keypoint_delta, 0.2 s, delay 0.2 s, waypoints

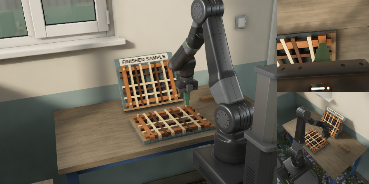R 225 623 1398, 0 100 0, 96 0 29, 0. Base. Camera 1481, -2 36 93, 100 6 0

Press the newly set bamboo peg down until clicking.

R500511499496501499505501501 B500500500
